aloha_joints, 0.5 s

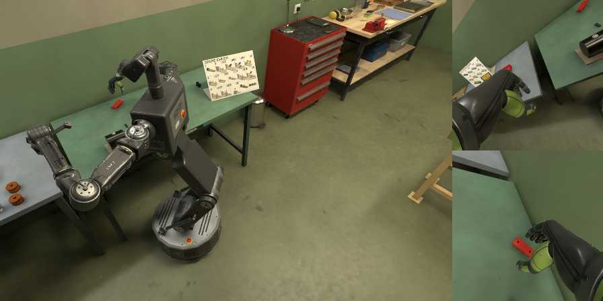R joints 55 67 -50 83 75 -59 8, 556 -433 989, -1 6 -100, 100 8 0, 60, tips 15 9 124, 21 84 125, 4 84 125, -12 84 122, -28 87 109. L joints 103 85 -79 120 99 -74 7, 398 320 1156, 0 0 -100, -87 49 0, 13, tips 15 -27 124, 15 -67 125, 6 -43 74, -10 -40 66, -21 -39 59. Torso joints 471. Base. Camera -491 946 1980, 14 -69 -71, -98 -19 0
[1.803, 1.489, -1.371, 2.090, 1.731, -1.287, 0.126, 0.14, 0.015, -0.027, 0.124, 0.015, -0.067, 0.125, 0.006, -0.043, 0.074, -0.010, -0.040, 0.066, -0.021, -0.039, 0.059, 0.962, 1.164, -0.870, 1.449, 1.308, -1.022, 0.134, 0.63, 0.015, 0.009, 0.124, 0.021, 0.084, 0.125, 0.004, 0.084, 0.125, -0.012, 0.084, 0.122, -0.028, 0.087, 0.109, 0.471, 0.000, 0.000, 0.000]

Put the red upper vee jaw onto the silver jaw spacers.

[1.802, 1.492, -1.372, 2.093, 1.730, -1.285, 0.126, 0.14, 0.015, -0.027, 0.124, 0.015, -0.067, 0.126, 0.006, -0.043, 0.074, -0.010, -0.041, 0.065, -0.021, -0.039, 0.059, 0.980, 0.947, -0.919, 1.025, 1.244, -0.873, 0.066, 0.63, 0.015, 0.009, 0.124, 0.021, 0.084, 0.125, 0.004, 0.084, 0.125, -0.012, 0.084, 0.122, -0.028, 0.087, 0.109, 0.472, 0.000, 0.000, 0.000]
